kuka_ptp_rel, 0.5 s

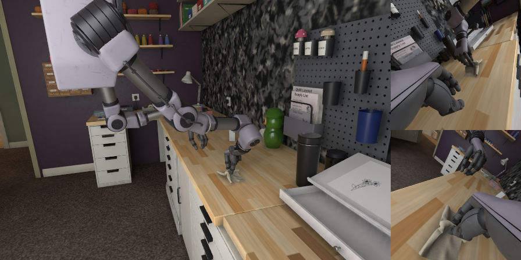R joints 36 -15 43 29 -78 -87, 528 -4 33, -5 5 -100, -2 100 5, 0, tips 15 37 125, 21 50 126, 5 50 125, -12 41 59, -27 39 53. L joints 2 14 99 58 -69 -48, 470 211 91, 7 -28 -96, -65 71 -26, 19, tips 15 -30 124, 22 -63 125, 5 -64 125, -11 -40 66, -27 -38 60. Torso joints 592. Base. Camera 12 -865 495, 37 89 -26, 92 -39 -4

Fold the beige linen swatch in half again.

R: PTP_REL {A1 -1.25, A2 0.32, A3 4.12, A4 1.34, A5 -2.62, A6 0.64}
L: PTP_REL {A1 -0.05, A2 0.01, A3 0.03, A4 0.00, A5 0.01, A6 0.00}
L: GRIP(18.6)
